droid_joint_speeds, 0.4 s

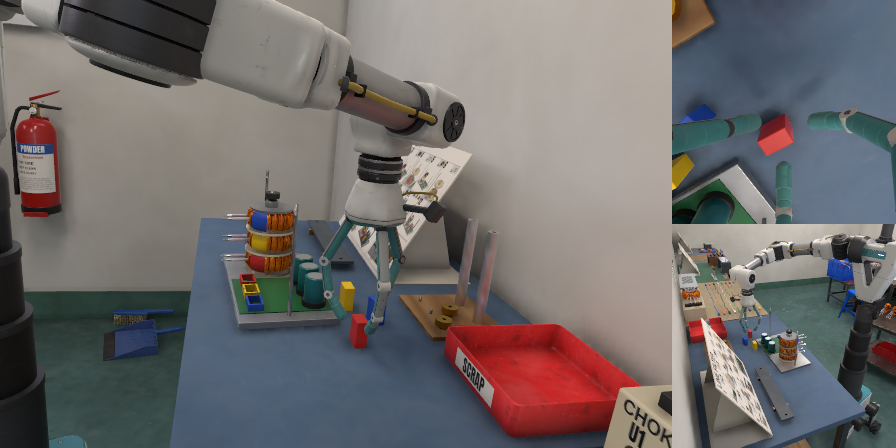R joints 65 71 -77 89 -98 79 4, 491 -420 50, 0 0 -100, -97 -25 0, 47, tips 0 -30 199, 26 15 199, -26 15 200. Torso joints 410. Base. Camera 97 -971 373, 50 82 -27, 86 -50 9

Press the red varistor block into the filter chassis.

[-0.02, -0.01, 0.00, -0.02, -0.01, -0.02, 0.00, 0.93, 0.000, 0.037, 0.000, -0.036, -0.019, 0.000, 0.036, -0.020, 0.000, 0.000, 0.000, 0.000, 0.000]
